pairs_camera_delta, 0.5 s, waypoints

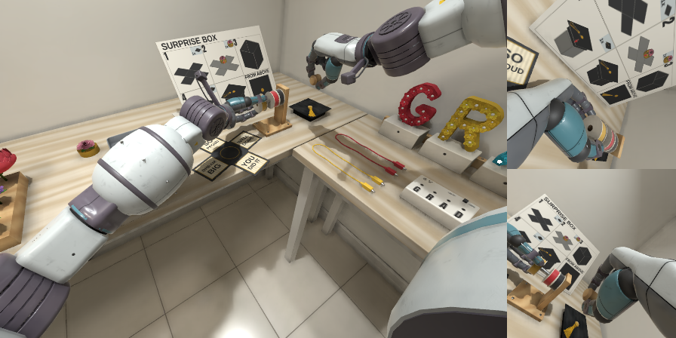R 183 -263 619, -5 23 97, -48 -86 18, 9, tips 24 38 153, 25 79 155, 9 56 78. L 10 -211 699, 82 -39 42, 40 -12 -91, 47, tips 22 -21 153, 30 -89 155, 6 -88 155. Camera 436, 0 -73 -69

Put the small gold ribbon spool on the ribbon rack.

R: position x=+0 y=+0 z=+0 grip=-9 thumb thumb_x=+4 thumb_y=+27 thumb_z=-9 index index_x=+3 index_y=-26 index_z=-10 middle middle_x=+0 middle_y=+0 middle_z=+0 | L: position x=+11 y=-5 z=+4 rotation rx=+0.1 ry=+0.0 rz=+0.0 grip=-15 thumb thumb_x=+1 thumb_y=-19 thumb_z=-4 index index_x=+0 index_y=+12 index_z=-2 middle middle_x=+1 middle_y=+8 middle_z=-2
